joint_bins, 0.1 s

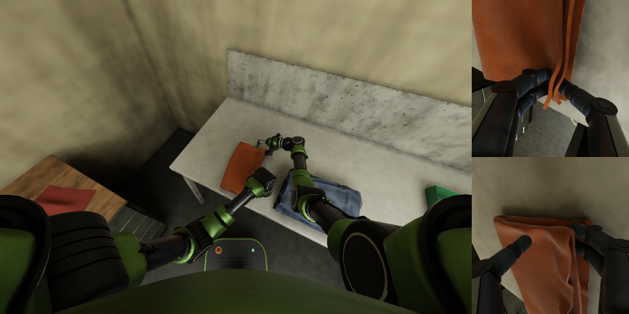R joints 11 26 53 75 -73 82, 685 -163 43, 26 48 -84, -34 -77 -54, 46, tips 0 -32 146, 12 31 147, -12 31 147. L joints -49 10 89 8 -92 114, 411 -77 38, 25 44 -86, -34 -79 -50, 2, tips 0 13 146, 12 -7 148, -12 -7 148. Torso joints 690. Base. Head 0 57. Camera 104 -2 862, 54 0 -84, 0 -100 0

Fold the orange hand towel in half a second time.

128 128 128 128 128 128 93 128 128 128 128 128 128 128 128 128 129 128 129 128 127 127 0 128 128 128 128 128 128 128 128 128 128 128 128 128 128 128
